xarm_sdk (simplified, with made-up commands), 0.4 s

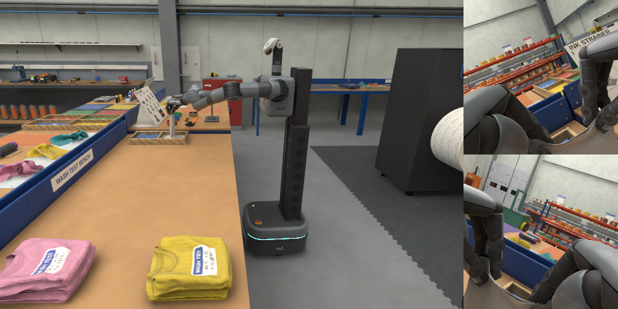R 730 -132 214, 36 37 -85, 90 12 43, 0, tips 16 38 123, 24 50 125, 6 52 126, -13 47 121. L 733 -51 214, 33 -40 -86, -89 19 -43, 0, tips 16 -40 125, 24 -55 126, 6 -54 126, -13 -48 121. Base. Camera 492 1858 606, -8 -93 -35, -100 8 1
right.set_servo_cartesian([729.6, -131.8, 213.7, 153.3, -17.0, 105.8])
right.set_gripper_position(0)
right.move_thumb(16.2, 38.0, 123.3)
right.move_index(23.7, 50.1, 124.8)
right.move_middle(5.6, 51.9, 126.3)
right.move_ring(-12.6, 47.2, 120.7)
left.set_servo_cartesian([733.0, -50.6, 214.1, -153.6, -16.8, -110.1])
left.set_gripper_position(0)
left.move_thumb(15.6, -40.3, 124.6)
left.move_index(24.1, -54.5, 126.1)
left.move_middle(5.6, -54.4, 126.4)
left.move_ring(-12.6, -47.7, 121.2)
base.move(0.0, 0.0, 0.0)

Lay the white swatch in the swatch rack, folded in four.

right.set_servo_cartesian([751.2, -131.3, 193.0, 151.4, -16.6, 106.1])
right.set_gripper_position(2)
right.move_thumb(21.4, 70.7, 107.3)
right.move_index(21.7, 29.8, 114.7)
right.move_middle(5.6, 38.8, 119.3)
right.move_ring(-13.0, 47.0, 120.6)
left.set_servo_cartesian([755.0, -50.0, 192.9, -151.1, -16.3, -110.8])
left.move_thumb(22.4, -78.6, 105.2)
left.move_index(21.9, -30.1, 114.4)
left.move_middle(5.6, -40.2, 119.0)
left.move_ring(-13.1, -48.0, 121.2)
